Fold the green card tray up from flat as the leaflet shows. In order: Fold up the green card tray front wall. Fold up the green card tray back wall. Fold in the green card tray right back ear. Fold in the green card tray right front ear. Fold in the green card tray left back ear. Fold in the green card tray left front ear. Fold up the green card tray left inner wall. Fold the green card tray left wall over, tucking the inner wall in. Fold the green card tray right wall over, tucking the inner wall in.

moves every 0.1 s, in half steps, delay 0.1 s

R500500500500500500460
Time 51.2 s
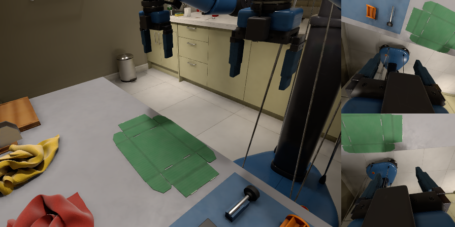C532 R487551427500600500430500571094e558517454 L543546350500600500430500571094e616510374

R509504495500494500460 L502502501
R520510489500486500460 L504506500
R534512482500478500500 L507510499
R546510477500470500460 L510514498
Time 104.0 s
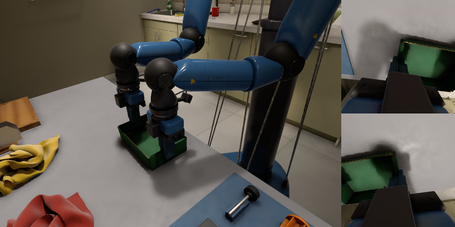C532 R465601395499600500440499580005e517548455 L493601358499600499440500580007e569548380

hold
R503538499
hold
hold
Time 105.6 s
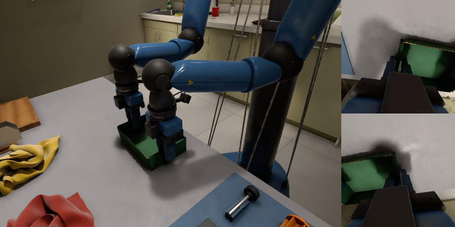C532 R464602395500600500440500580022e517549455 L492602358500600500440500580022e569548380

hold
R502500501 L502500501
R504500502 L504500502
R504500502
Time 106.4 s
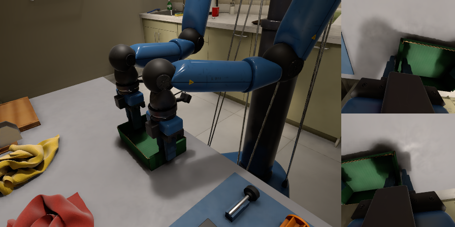C532 R465602395500600500440500580022e517549455 L492601358500600500440500580022e569548380

R500420504490500513540 L505420498490500513540
R502412525485500519540 L527412493485500519540
R503424547483500523540 L553424489483498523540
R503440563482500525540 L567440486483498523540
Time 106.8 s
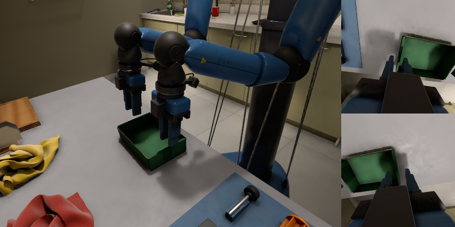C532 R465584400487599489440500580053e524551463 L498584356486599490439500579040e579551383

R504456565484500521540 L567456486482500520540
R502476545492500512500 L542478490488500512540
R500494515498500504500 L513494495
hold
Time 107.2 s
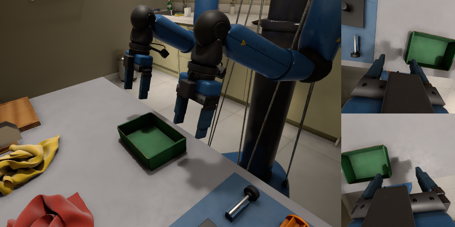C532 R466578410477596482440500580093e531553472 L508578355476596482439500579078e591553387

hold
hold
hold
L504498502
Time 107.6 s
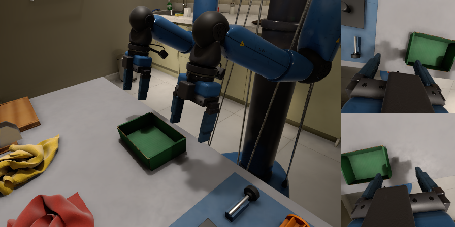C532 R465578409477596482440500580093e531553472 L507578354477596482439500579094e591553387

hold
hold
hold
hold
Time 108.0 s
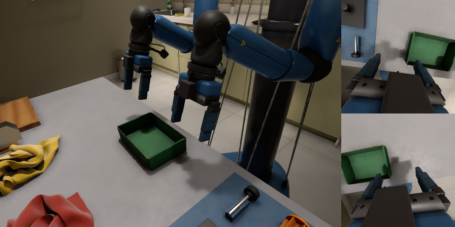C532 R465578409477596482440500580093e531553472 L507578354477596482439500579094e591553387

hold
hold
hold
hold
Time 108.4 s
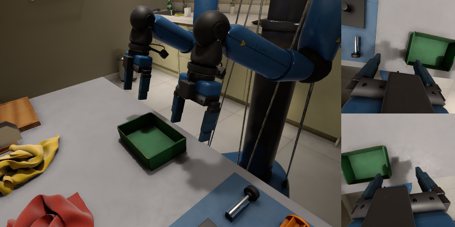C532 R465578409477596482440500580093e531553472 L507578354477596482439500579094e591553387

hold
hold
hold
hold
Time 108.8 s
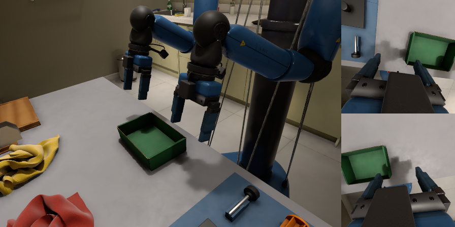C532 R465578409477596482440500580093e531553472 L507578354477596482439500579094e591553387

hold
hold
